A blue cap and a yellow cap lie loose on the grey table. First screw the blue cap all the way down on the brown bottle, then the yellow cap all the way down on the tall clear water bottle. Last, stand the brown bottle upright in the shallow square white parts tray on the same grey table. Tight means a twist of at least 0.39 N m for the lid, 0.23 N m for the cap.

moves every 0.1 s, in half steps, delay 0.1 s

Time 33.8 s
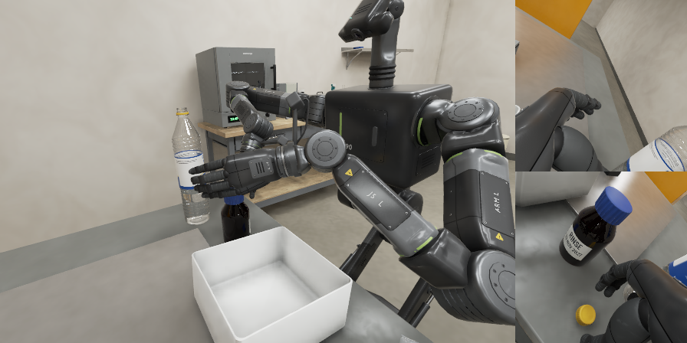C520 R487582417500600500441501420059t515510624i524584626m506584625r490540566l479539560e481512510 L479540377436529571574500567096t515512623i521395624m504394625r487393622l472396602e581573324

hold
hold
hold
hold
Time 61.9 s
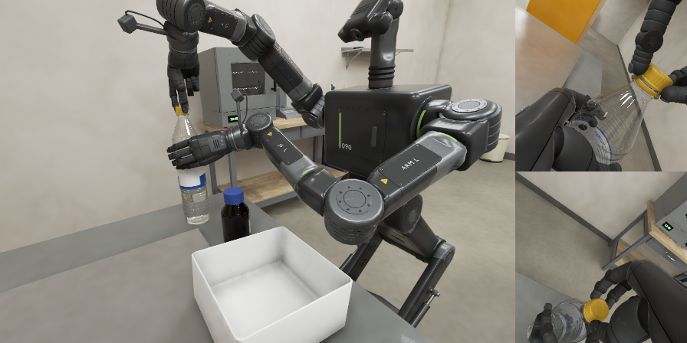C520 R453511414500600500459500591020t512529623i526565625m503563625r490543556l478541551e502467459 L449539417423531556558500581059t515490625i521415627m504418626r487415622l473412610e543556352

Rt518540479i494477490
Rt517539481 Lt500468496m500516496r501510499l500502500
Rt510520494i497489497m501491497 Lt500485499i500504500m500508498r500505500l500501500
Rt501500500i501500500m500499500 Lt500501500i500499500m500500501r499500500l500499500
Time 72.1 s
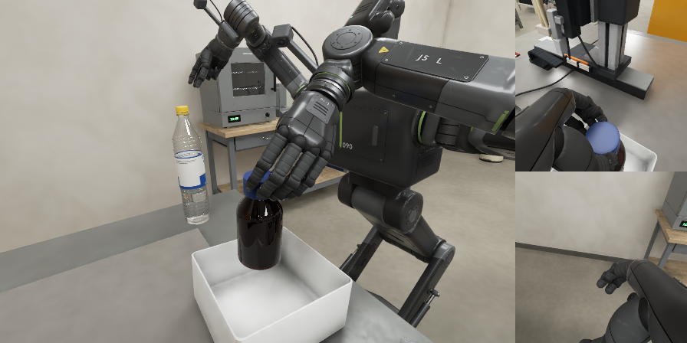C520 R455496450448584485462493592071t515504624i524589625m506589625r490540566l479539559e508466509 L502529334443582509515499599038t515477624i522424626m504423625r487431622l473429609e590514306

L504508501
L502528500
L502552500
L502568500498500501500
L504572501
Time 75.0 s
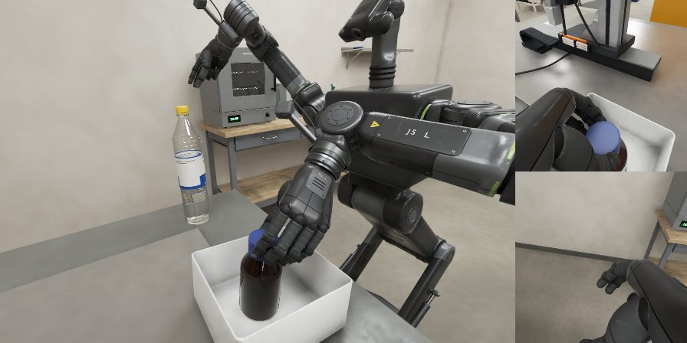C520 R455496450448584485462493592071t515504624i524589625m506589625r490540566l479539559e508466509 L502555334442581509515500599038t516477624i520424625m504424625r487431622l473429609e592526304

hold
Lt501470490i500520495m500511497
Lt500490498i500507499m500504499
Lt500501500i500499500m500499500r500499500l500499500
Lt500501500r500498500l500498500
Lt501501500i500498500m501498500r500497500l500497500
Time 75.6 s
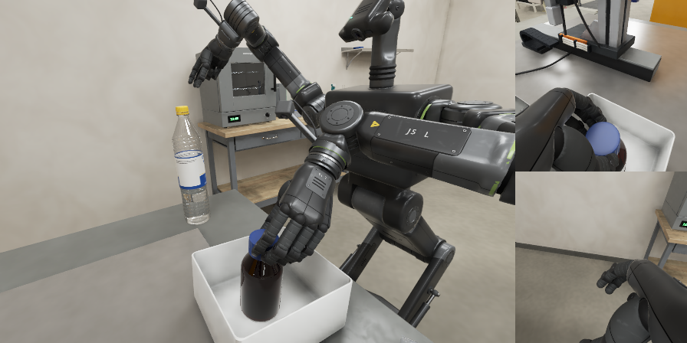C520 R455496450448584485462493592071t515504624i524589625m506589625r490540566l479539559e508466509 L502555334442581509515501599042t515480624i520423625m504423625r487431622l473429609e592526304

Lt501501500i500498500m500498500r500497500l500497500
Lt501505500i500494500m500494500r500493500l500493500
Lt500514499i500489500m500489500r500486500l500486500
Lt499520499i501486500m500485500r500482500l500482498
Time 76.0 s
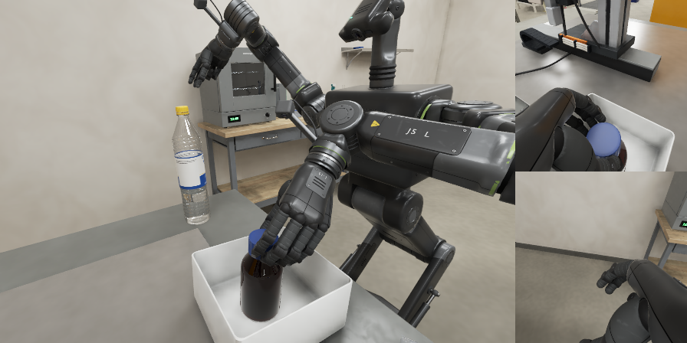C520 R455496450448584485462493592071t515504624i524589625m506589625r490540566l479539559e508466509 L502555334442581509515501599050t516484624i520419625m504419625r487425622l473423610e592526304

Lt499523498i501486500m500485500r500483500l500484497
Lt499511500i501493500m500492500
Lt500501501i500499500m500498500
Lt500495501m500502500
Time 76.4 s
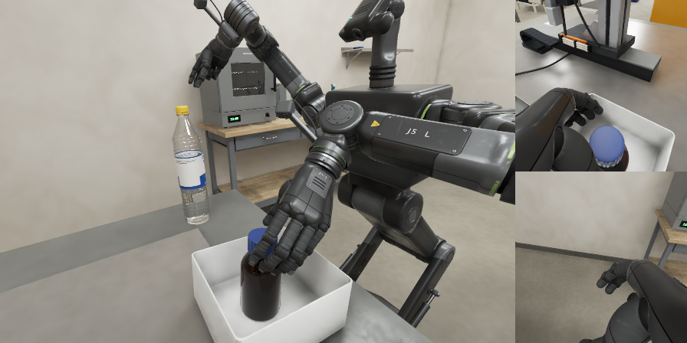C520 R455496450448584485462493592071t515504624i524589625m506589625r490540566l479539559e508466509 L502555334442581509515501599087t515506623i521404626m504404625r487406622l472404607e592526304

hold
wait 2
L502494500
L515476499
L528452496
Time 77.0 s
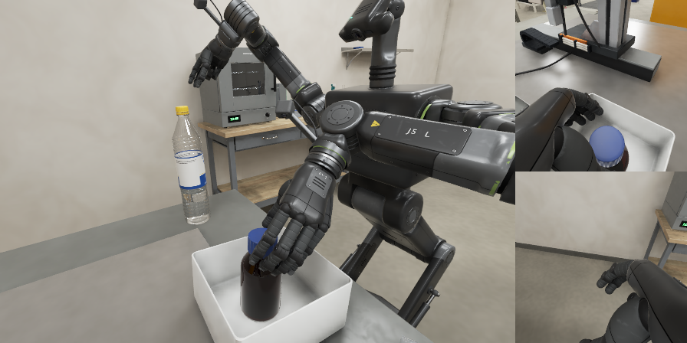C520 R455496450448584485462493592071t515504624i524589625m506589625r490540566l479539559e508466509 L502555334442581509515500599080t515501624i521406626m504405625r487405622l472404607e593526304

L543430493
L553420492
L558414491e546460494
L558416491e548458497
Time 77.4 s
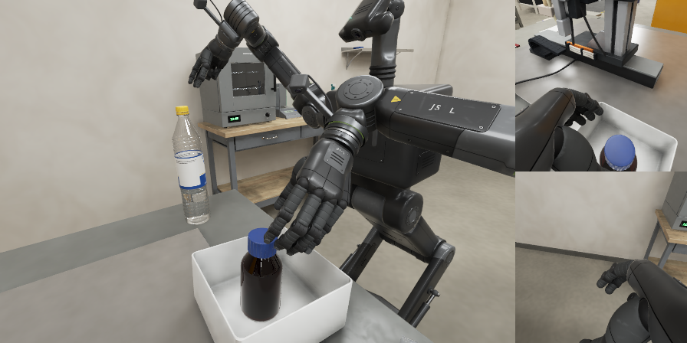C520 R455496450448584485462493592071t515504624i524589625m506589625r490540566l479539559e508466509 L509544333442581508515501599080t515501624i521406626m504405625r487405622l472404607e598522303

L553422492
L549432493
L541446493
L530458495
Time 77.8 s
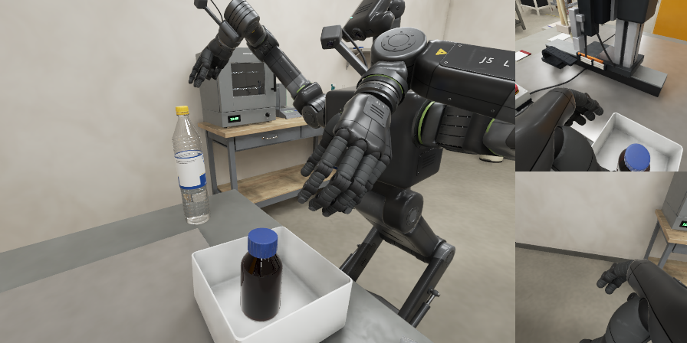C520 R455496450448584485462493592071t515504624i524589625m506589625r490540566l479539559e508466509 L519529331442581508515501599080t515501624i521406626m504405625r487405622l472404607e606515303

L517476498
L506490499
hold
hold
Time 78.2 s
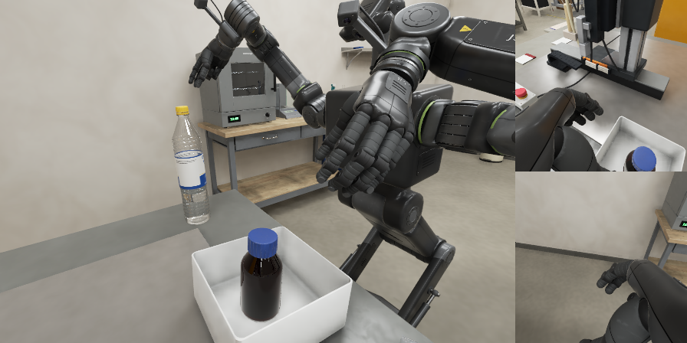C520 R455496450448584485462493592071t515504624i524589625m506589625r490540566l479539559e508466509 L523524330442581509515500599080t515501624i521406626m504405625r487405622l472404607e609513303

hold
hold
L498500501
hold
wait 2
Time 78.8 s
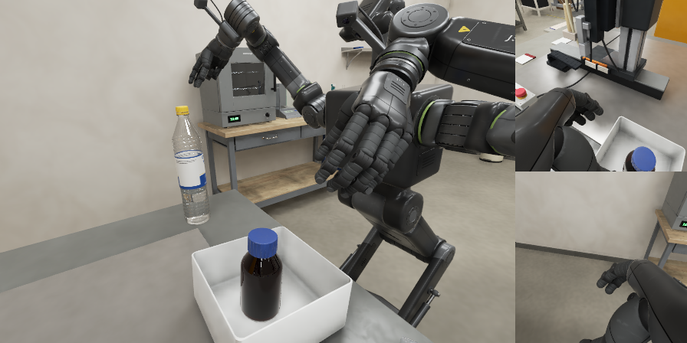C520 R455496450448584485462493592071t515504624i524589625m506589625r490540566l479539559e508466509 L523524330442581509515500599080t515501624i521406626m504405625r487405622l472404607e609514303

hold
hold
hold
hold
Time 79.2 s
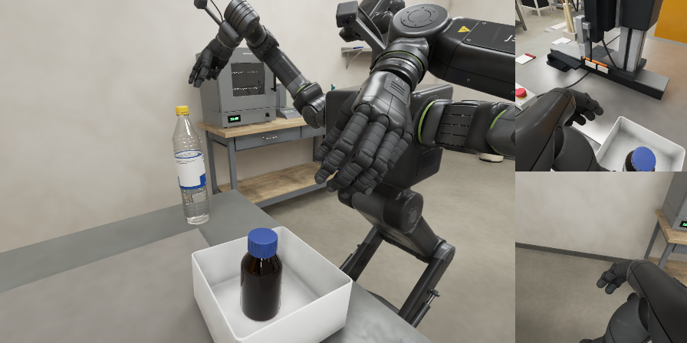C520 R455496450448584485462493592071t515504624i524589625m506589625r490540566l479539559e508466509 L523524330442581509515500599080t515501624i521406626m504405625r487405622l472404607e609514303

hold
hold
hold
hold
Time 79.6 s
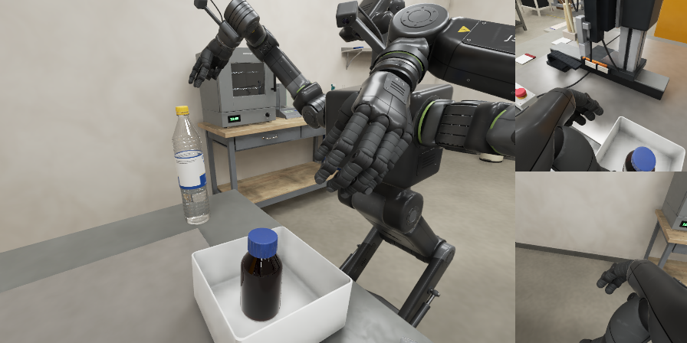C520 R455496450448584485462493592071t515504624i524589625m506589625r490540566l479539559e508466509 L523524330442581509515500599080t515501624i521406626m504405625r487405622l472404607e609514303

done
